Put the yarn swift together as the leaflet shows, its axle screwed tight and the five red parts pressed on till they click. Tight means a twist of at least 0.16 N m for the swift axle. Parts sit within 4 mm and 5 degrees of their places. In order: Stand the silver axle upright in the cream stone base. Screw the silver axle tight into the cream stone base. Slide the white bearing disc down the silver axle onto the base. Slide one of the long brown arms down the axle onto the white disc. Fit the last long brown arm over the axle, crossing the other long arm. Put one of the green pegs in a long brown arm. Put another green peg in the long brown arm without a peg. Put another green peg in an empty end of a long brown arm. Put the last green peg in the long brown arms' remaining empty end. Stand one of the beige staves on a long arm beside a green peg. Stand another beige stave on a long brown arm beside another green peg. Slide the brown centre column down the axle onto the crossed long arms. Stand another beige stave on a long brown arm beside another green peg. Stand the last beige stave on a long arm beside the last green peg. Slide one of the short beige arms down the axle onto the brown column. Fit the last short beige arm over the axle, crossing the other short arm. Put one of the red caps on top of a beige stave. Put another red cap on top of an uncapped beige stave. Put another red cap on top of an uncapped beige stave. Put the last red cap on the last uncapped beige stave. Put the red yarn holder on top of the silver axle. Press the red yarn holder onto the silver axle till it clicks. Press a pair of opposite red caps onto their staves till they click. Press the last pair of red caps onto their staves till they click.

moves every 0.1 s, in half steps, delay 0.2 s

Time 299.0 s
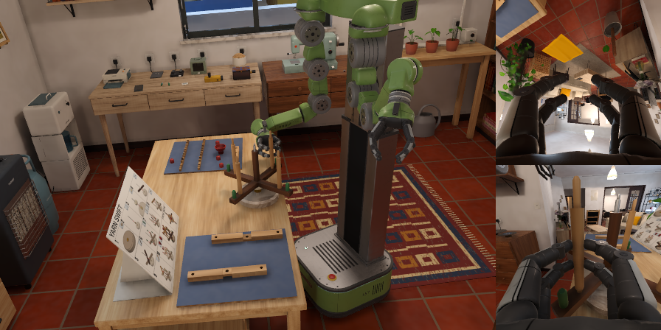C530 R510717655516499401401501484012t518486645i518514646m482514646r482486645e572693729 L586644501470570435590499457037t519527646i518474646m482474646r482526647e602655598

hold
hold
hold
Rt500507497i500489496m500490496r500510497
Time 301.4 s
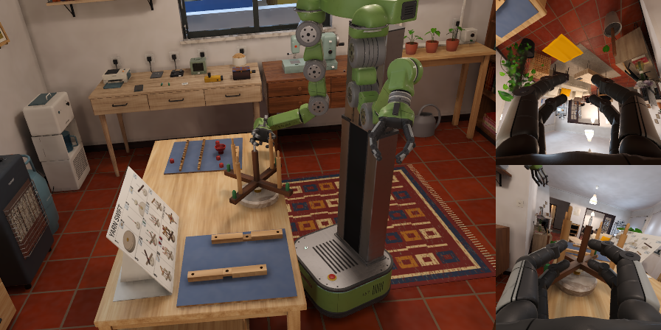C530 R499712679493477403407467515030t518477646i518523646m482523647r482478647e570693725 L586644501470570435590499457037t519527646i518474646m482474646r482526647e602655598

R427444568455560529500
R425436570453564518500
R426432572451564507500
R425432577449560495500
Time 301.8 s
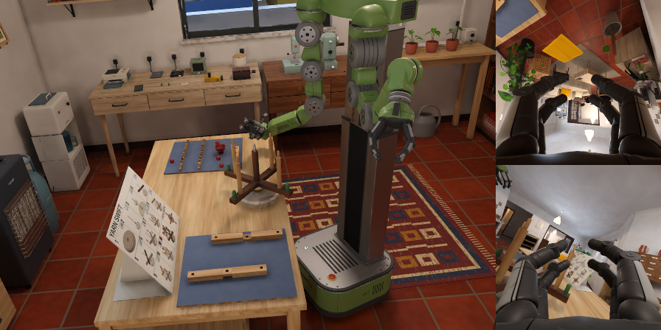C530 R482697694463442427435460565030t518477646i518523646m482523647r482478647e568694726 L586644501470570435590499457037t519527646i518474646m482474646r482526647e602655598

R422432582448554490500
R421432586448546490500
R420434588447536491500 L501500506
R425438591441528500500
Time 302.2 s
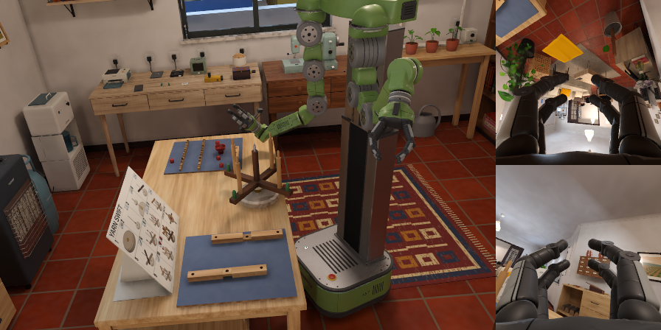C530 R467684708443426464461485591030t518477646i518523646m482523647r482478647e569694727 L586644500470570435590499457037t519527646i518474646m482474646r482526647e602655598

R433440597434520509500
R444446598432514520500
R455450593429510530500
R466458584428508535500
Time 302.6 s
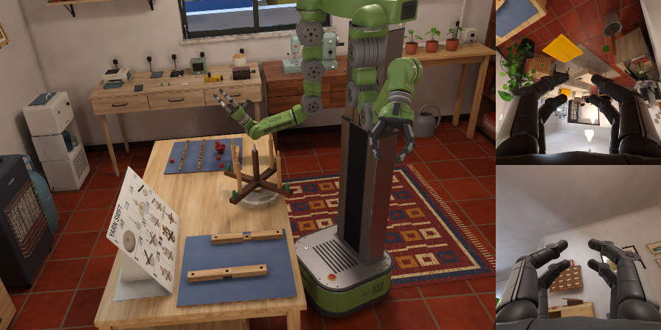C530 R453670727443418506476524594030t518477646i518523646m482523647r482478647e558694728 L586644501470570435590499457037t519527646i518474646m482474646r482526647e602655598

R475464576425506535500
R484468570425504535500
R492468566424504534500
R499472563423502531500
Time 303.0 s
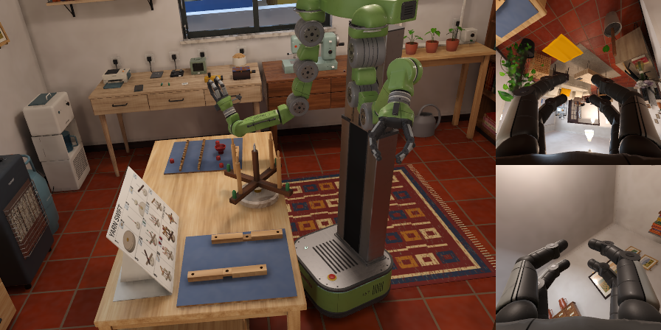C530 R447661745464421549470560574030t518477646i518523646m482523647r482478647e542692725 L586644501470570435590499457037t519527646i518474646m482474646r482526647e602655598

R503474561423498528500
R506474561421494527500
R510476561421492524500
R512478558420490522500
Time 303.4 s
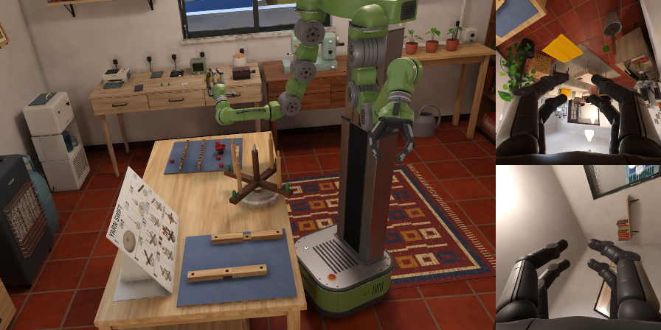C530 R447656758479451584454581536030t518477646i518523646m482523647r482478647e536689723 L586644500470570435590499457037t519527646i518474646m482474646r482526647e602655598

R515478558423486518500
R515476558424482517500
R514478562422478516500
R515478565423476514500
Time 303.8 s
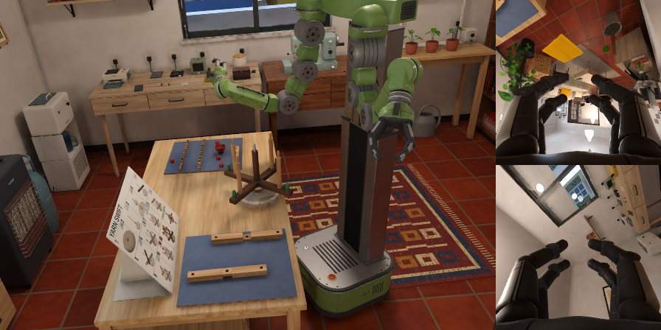C530 R450652770475499597440579486030t518477646i518523646m482523647r482478647e533687724 L586644500470570435590499457037t519527646i518474646m482474646r482526647e602655598

R517478566425472512500
R515478568427468512500
R511476570430462511500
R505474572434460509500
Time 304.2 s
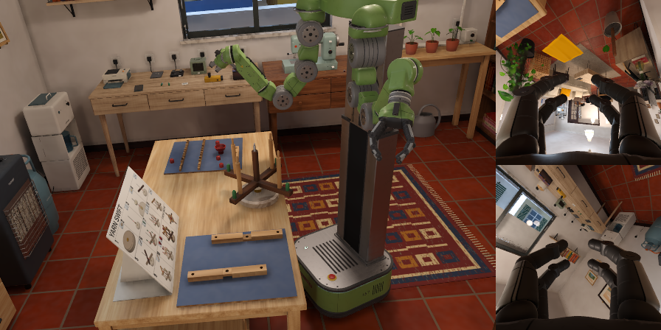C530 R453648782457544578441551438030t518477646i518523646m482523647r482478647e526681734 L586644500470570435590499457037t519527646i518474646m482474646r482526647e602655598

R498472578437458509500
R495472573450464508500
R494476563465472507500r500499500
R493488544480484503500
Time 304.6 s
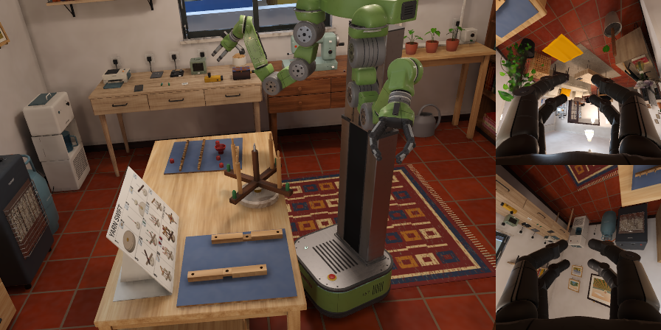C530 R453641797435568533463509408030t518477646i518523646m482523647r482478647e521669759 L586644501470570435590499457037t519527646i518474646m482474646r482526647e602655598

R494498523492494501500
R495504506497498500500
hold
hold
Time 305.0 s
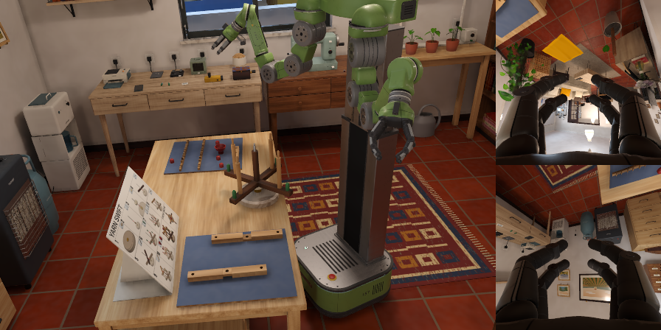C530 R453638802431569522470500405030t518477646i518523646m482523647r482477647e521665767 L586644501470570435590499457037t519527646i518474646m482474646r482526647e602655598

R501506508 B500502499
B500507496
B500515492
B501524487
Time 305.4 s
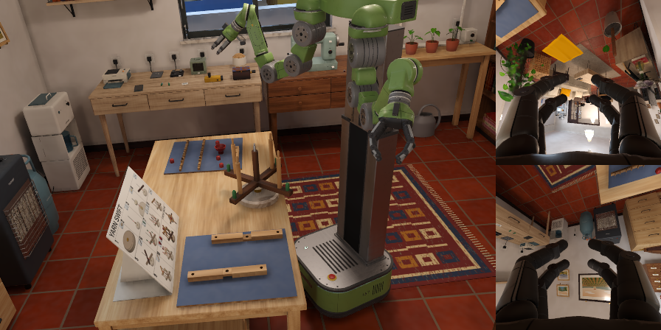C530 R453638802431569521470500405030t518477646i518523646m482523647r482477647e522665767 L586644500470570435590499457037t519527646i518474646m482474646r482526647e602655597

B502532483
L497506498500500500500 B503540479
L496504499 B503546476
B503552473
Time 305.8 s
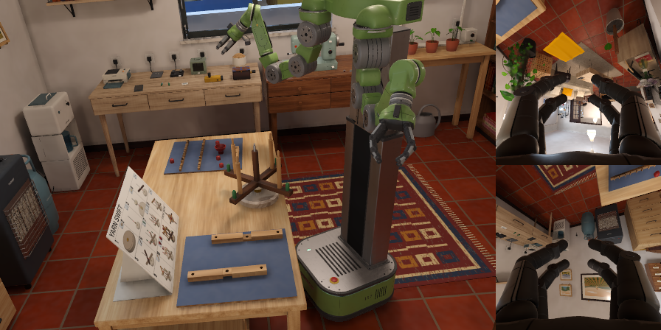C530 R462638798432569524466499406030t518477646i518523646m482523647r482477647e529664758 L583644492467570436589499454037t519527646i518474646m482474646r482526647e602655586

R498506506 B503555471
B503559469
B503562467
B503564466
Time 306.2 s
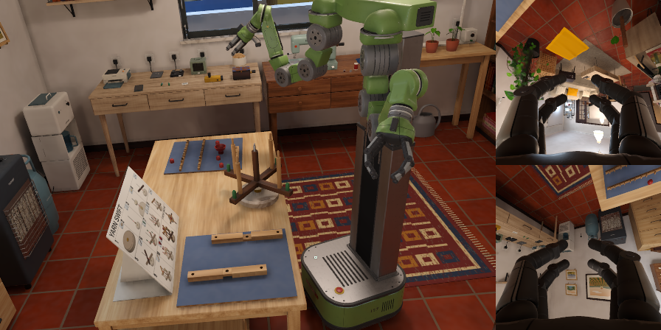C530 R477638787434569529459500409030t518477646i518523646m482523647r482477647e542664743 L574644473462570439585499447037t519527646i518474646m482474646r482526647e601655565

B504564466
B504565466
B504562467
B503559468
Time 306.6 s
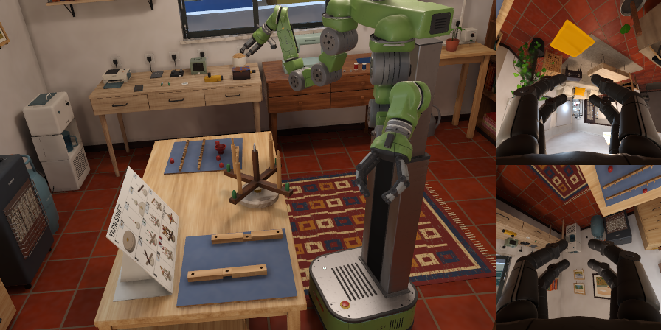C530 R498639772438570536449500414030t518477646i518523646m482523647r482477647e557664723 L560644449456570443578499438037t519527646i518474646m482474646r482526647e598655540

B503556470
R508490486 B502553472
B502548476
B502542479
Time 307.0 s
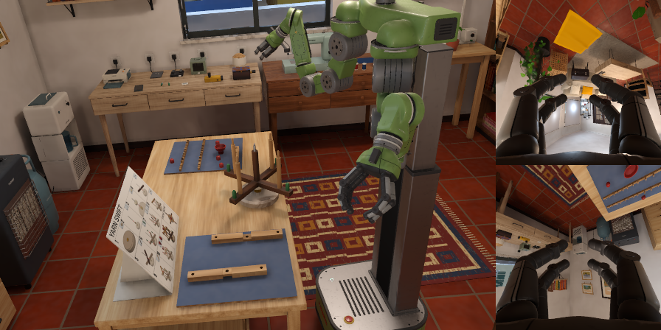C530 R514640762441569541442499418030t518477646i518523646m482523647r482477647e568664703 L550643434451569447573499432037t519527646i518474646m482474646r482526647e593655516

R494506505 B502535482
B501527485
B501518490
B500510494
